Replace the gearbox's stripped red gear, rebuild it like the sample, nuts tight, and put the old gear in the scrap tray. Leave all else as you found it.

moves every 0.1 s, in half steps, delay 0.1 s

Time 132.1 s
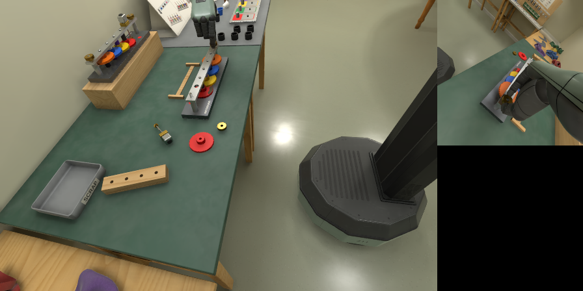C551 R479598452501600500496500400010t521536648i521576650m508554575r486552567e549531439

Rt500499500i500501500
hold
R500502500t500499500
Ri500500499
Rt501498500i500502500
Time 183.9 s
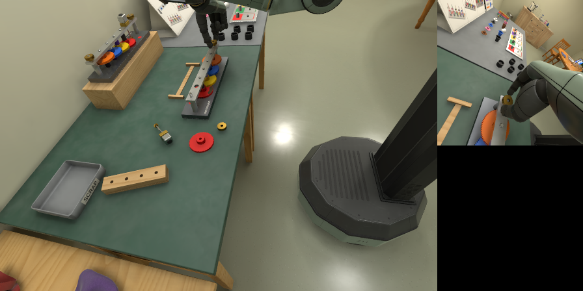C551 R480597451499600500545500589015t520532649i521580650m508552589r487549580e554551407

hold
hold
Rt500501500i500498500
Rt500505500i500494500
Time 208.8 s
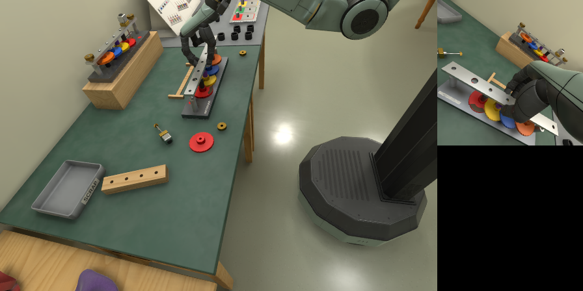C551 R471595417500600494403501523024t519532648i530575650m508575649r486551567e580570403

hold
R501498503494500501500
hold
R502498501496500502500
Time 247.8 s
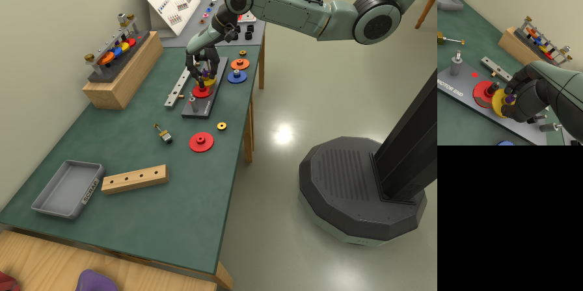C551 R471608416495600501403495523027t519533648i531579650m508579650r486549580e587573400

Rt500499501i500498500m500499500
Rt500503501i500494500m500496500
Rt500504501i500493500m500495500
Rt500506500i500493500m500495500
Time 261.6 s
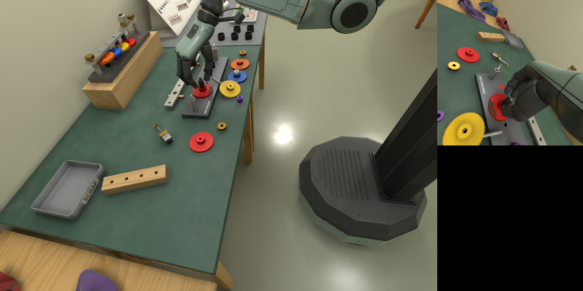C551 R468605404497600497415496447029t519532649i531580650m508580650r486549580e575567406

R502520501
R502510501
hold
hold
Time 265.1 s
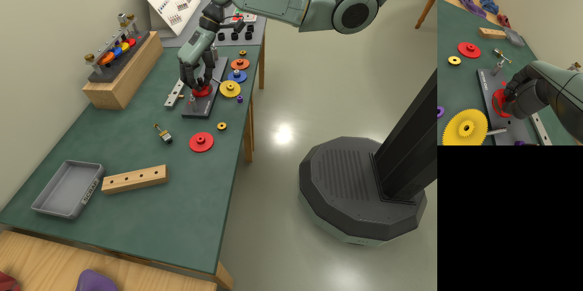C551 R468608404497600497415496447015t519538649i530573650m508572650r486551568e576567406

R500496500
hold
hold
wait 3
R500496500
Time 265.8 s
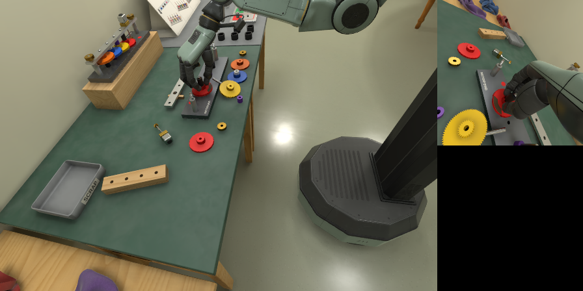C551 R468608404497600497415496447015t519539649i530573650m508572650r486551568e576567406

R500492500
R500490500
R500490500
R500488500
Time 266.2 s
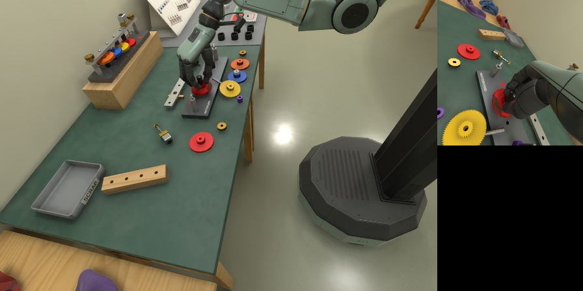C551 R468606404497600497415496447015t519539649i530573650m508572650r486551568e575567406

R498488499
R498488499
R498488499
R500488500
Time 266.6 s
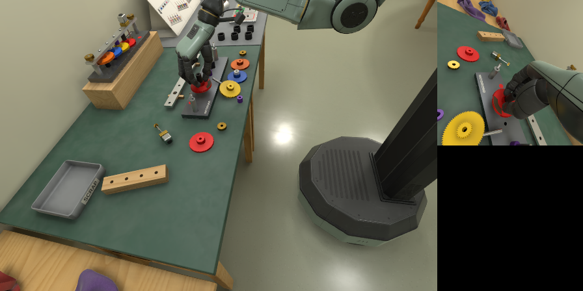C551 R468604404497600497415496448015t519539649i530573650m508572650r486551568e575567406

R500488500
R500490500
hold
hold
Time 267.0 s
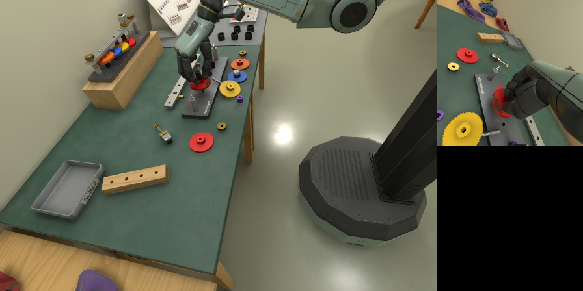C551 R468602404497600497415496448015t519539649i530573650m508572650r486551568e575567406

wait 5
R502498501
hold
R503496499
R503494499
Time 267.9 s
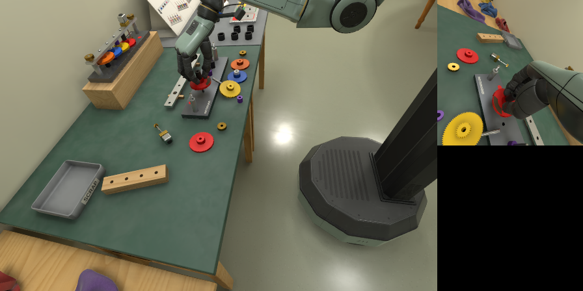C551 R468601404497600497415496448015t519539649i530573650m508572650r486551568e575567406

R501490498
R500488500
R500488500
R499488502
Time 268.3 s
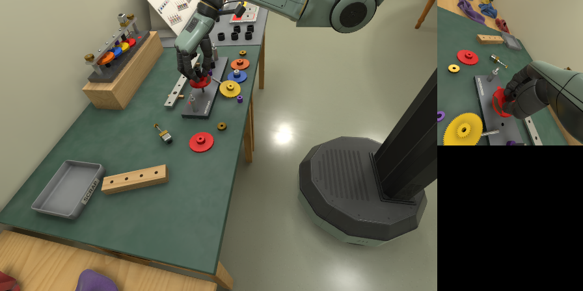C551 R469599404497600497415496448015t519539649i530573650m508572650r486551568e574567406

R497488501
R497488501
R500490500
R500490500
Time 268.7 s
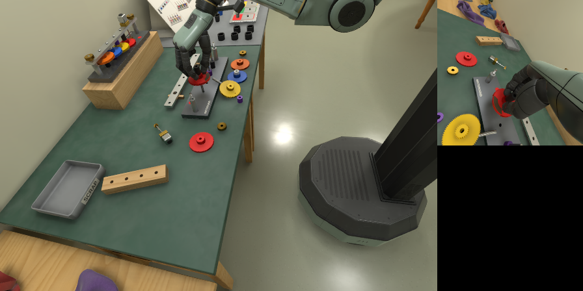C551 R468597404497600497415496448015t519539649i530573650m508572650r486551568e573566407

R500488500
R501486498
R501488498
R501488498
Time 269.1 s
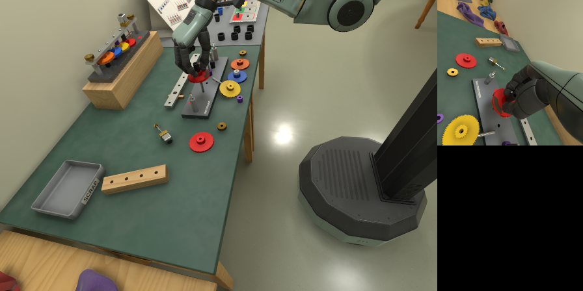C551 R468594404497600497415496448015t519539649i530573650m508572650r486551568e573566407

R500490500
R500492500
R500494500
Rt502507498i499495499
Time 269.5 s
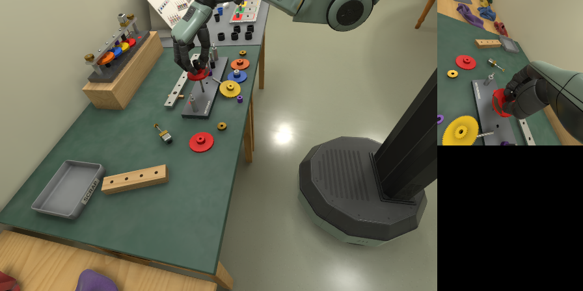C551 R468592404497600497415496448015t519539649i530573650m508572650r486551568e572565407

hold
hold
hold
hold
R503500495
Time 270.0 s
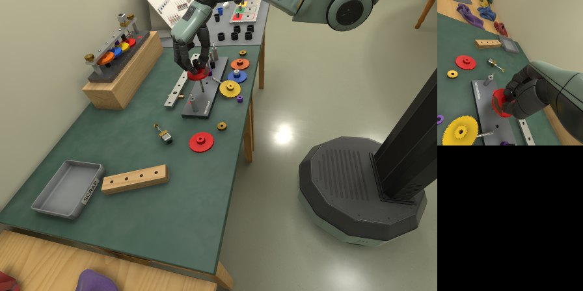C551 R468592404497600497415496448015t519539649i530573650m508572650r486551568e572565407

R506498487
R511498479
R515496474
R518496469
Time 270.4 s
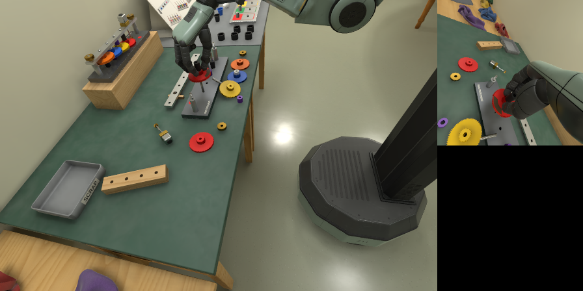C551 R470592401497600497415496448015t519539649i530573650m508572650r486551568e573566406

R520496463
R519500460
R516500458
R513500458
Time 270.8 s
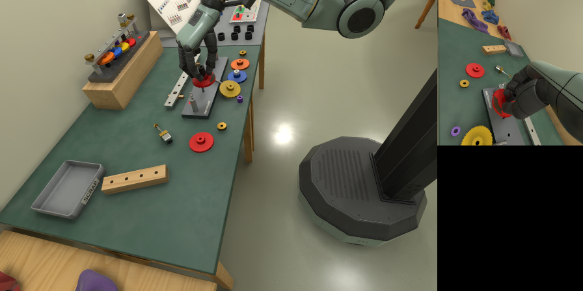C551 R474591392497600497415496448015t519539649i530573650m508572650r486551568e577568402

R510502459
R506502458
R504504457
R503506459
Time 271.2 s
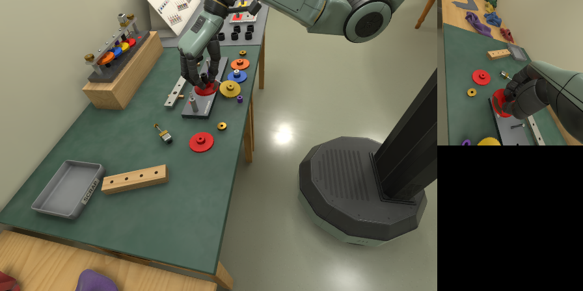C551 R476592383497600497415496448015t519539649i530573650m508572650r486551568e580570398

R503506459
R506504458
R506502458
R507502457
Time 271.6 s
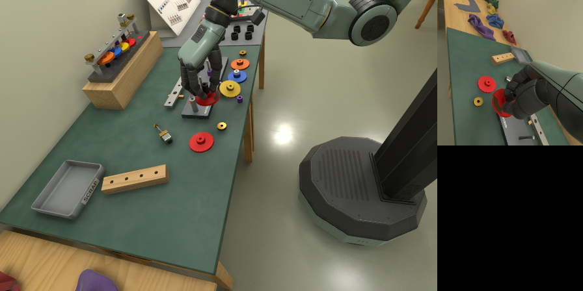C551 R477593374497600497415496448015t519539649i530573650m508572650r486551568e581571395

R508502458
R506504458t500507498i499495498
R504506457
R502508456
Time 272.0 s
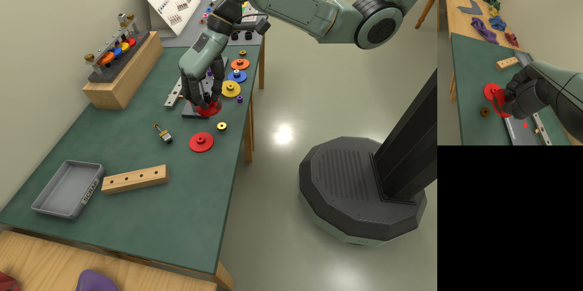C551 R478594364497600497415496448015t519539649i530573650m508572650r486551568e582571392

R499508457
R496510459
R495514461
R495514461
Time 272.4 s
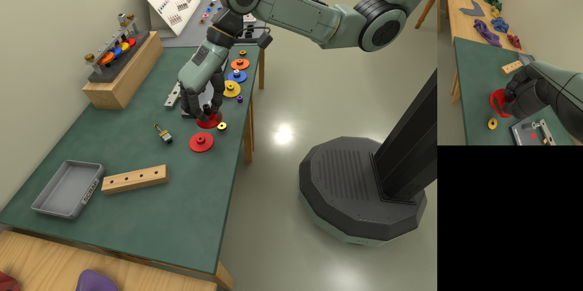C551 R478596354497600497415496447015t518539649i530572650m508572650r486551568e582571388

R495512461
R495512461
R495512461
R496512459
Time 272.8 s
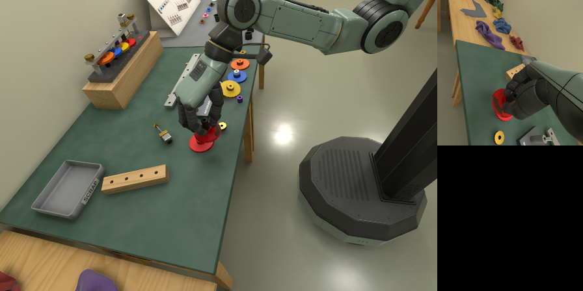C551 R476599346497600497415496448015t518539649i530572650m508572650r486551568e581570385

R495510456
R496512459
R497512460
R497514465
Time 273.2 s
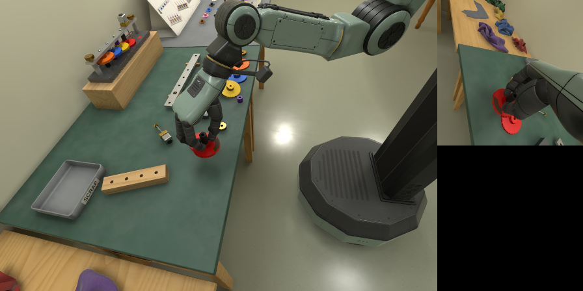C551 R475602336497600497415496448015t518539649i530572650m508572650r486551568e580569382

R495520471
R496526476
R500528478
R500530486
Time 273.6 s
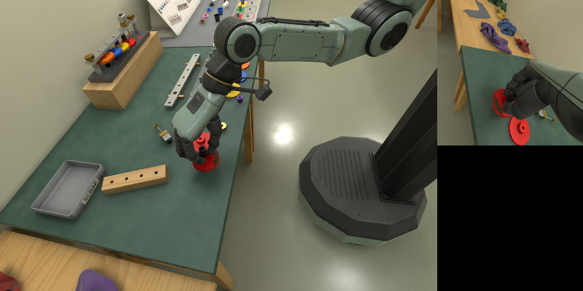C551 R474607330497600497415496447015t518539649i530572650m508572650r486551568e579568379

R500530493
R501522496
R501514498t502508498
R500506500
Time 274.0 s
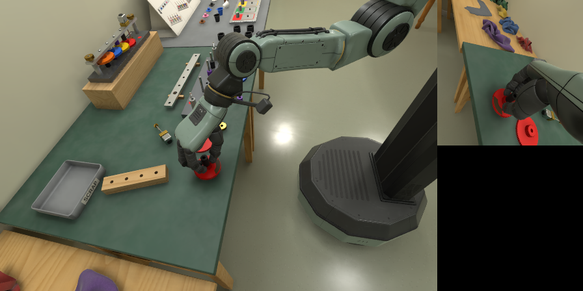C551 R474613328497600497415496448015t518539649i530572650m508572650r486551568e579568378

hold
hold
hold
R500502500
R500504500
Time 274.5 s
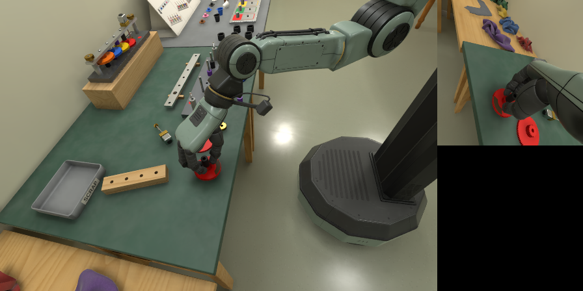C551 R474613328497600497415496448015t519539649i530572650m508572650r486551568e579569378

R500504500
R500504500
R500506500
hold
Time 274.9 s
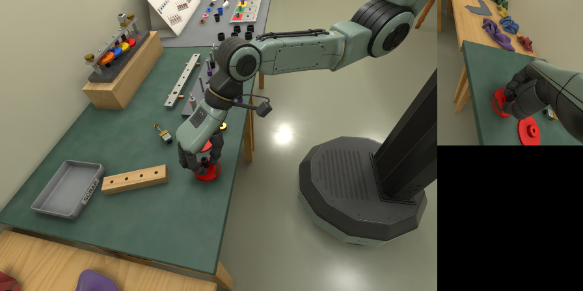C551 R474615328497600497415496448015t519539649i530572650m508572650r486551568e580569378

R500502500
R500502500
R500504500
R499506502
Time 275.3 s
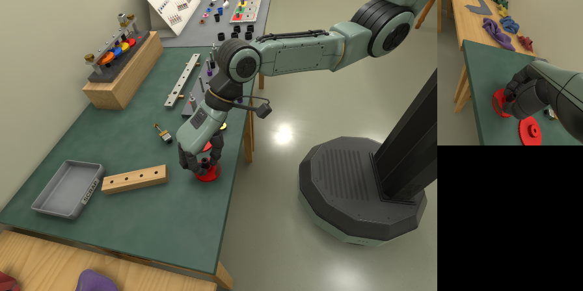C551 R474615328497600497415496448015t519539649i530572650m508572649r486551568e580569378

R500500500
hold
R500500500
hold
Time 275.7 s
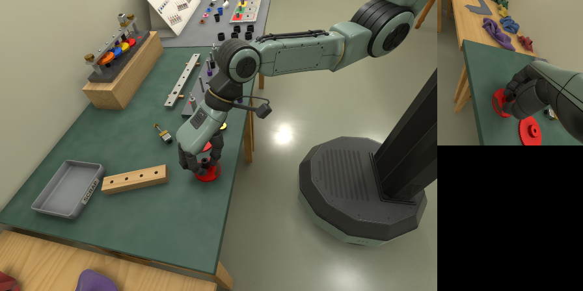C551 R474615328497600497415496448015t519539649i530573650m508572649r486551568e580569378

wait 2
Rt501505499i500497499m500498499
Rt500501500i500499500m500499500
R499502502t500499500i500501500m500501500
hold
Rt500499500i500501500m500501500
R500502500t500499500i500501500m500502500
Rt500496500i500504500m500504500
Rt500493500i500506500m500506500r500498504
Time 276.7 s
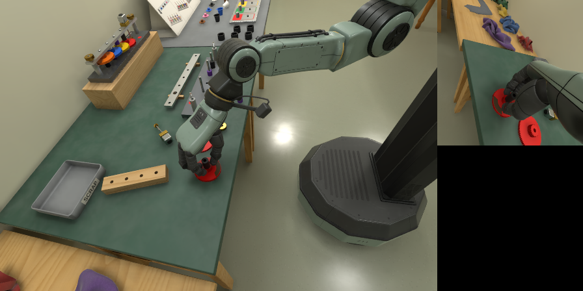C551 R474615328497600497415496448018t519537649i531575650m508574650r486551568e579569379

Rt500493500r500499506
Rt501493500r500499506
Rr500499507
Rm501501500r500499506
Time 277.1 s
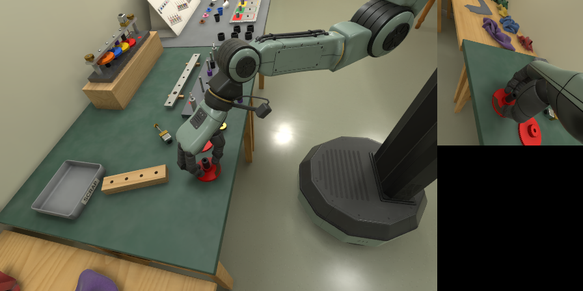C551 R474615328497600497415496448030t519531648i531580650m508580650r486550574e579569379

Rr500499505
Rt500498501
Rt500499501
R500500500
R502494501
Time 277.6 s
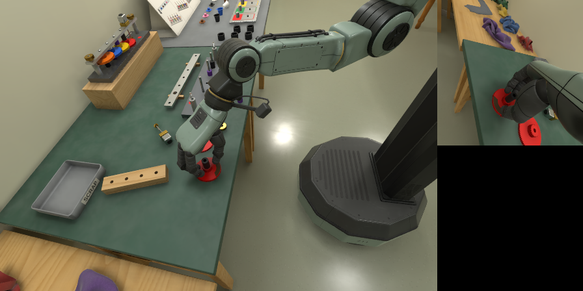C551 R474615328497600497415496448031t519531649i531580650m509580650r486549580e579568379

R502484501
R497470501t500501500
R497458501t500502500
R498450503
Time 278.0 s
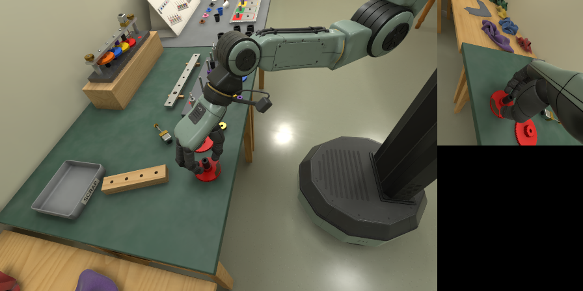C551 R474610328497600497415496448031t519530649i531580650m509580650r486549580e579568378

R497452508
R495462518
R494476532
R488490545
